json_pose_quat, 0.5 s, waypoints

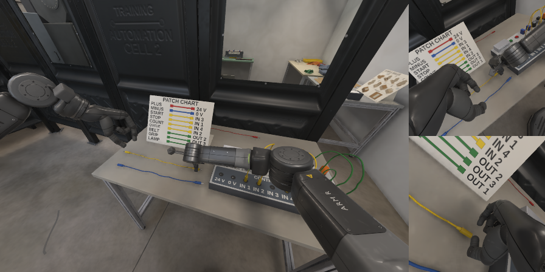R 573 31 833, 0 -1 -100, 97 -24 0, 12, tips 17 28 106, 18 66 108, 6 44 74, -10 40 66, -21 39 60. L 452 250 1103, -19 -28 -94, -85 53 1, 12, tips 15 -28 124, 15 -66 126, 7 -43 74, -10 -41 66, -21 -39 59. Base. Head 0 34. Camera 106 3 1385, 79 0 -61, 0 -100 0
{"right": {"position": [0.573, 0.031, 0.833], "rotation": [0.002, 0.786, 0.618, -0.002], "gripper": 0.012, "thumb": [0.017, 0.028, 0.106], "index": [0.018, 0.066, 0.108], "middle": [0.006, 0.044, 0.074], "ring": [-0.010, 0.040, 0.066], "little": [-0.021, 0.039, 0.060]}, "left": {"position": [0.452, 0.250, 1.103], "rotation": [0.153, 0.480, -0.861, 0.079], "gripper": 0.012, "thumb": [0.015, -0.028, 0.124], "index": [0.015, -0.066, 0.126], "middle": [0.007, -0.043, 0.074], "ring": [-0.010, -0.041, 0.066], "little": [-0.021, -0.039, 0.059]}, "base": [0.000, 0.000, 0.000], "head": [-0.001, 0.601]}

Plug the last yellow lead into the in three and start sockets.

{"right": {"position": [0.573, 0.031, 0.798], "rotation": [-0.002, 0.784, 0.621, -0.001], "thumb": [0.017, 0.027, 0.107], "index": [0.017, 0.066, 0.108]}, "left": {"gripper": 0.013, "thumb": [0.015, -0.027, 0.124], "middle": [0.006, -0.044, 0.074], "little": [-0.021, -0.040, 0.059]}, "head": [-0.003, 0.601]}
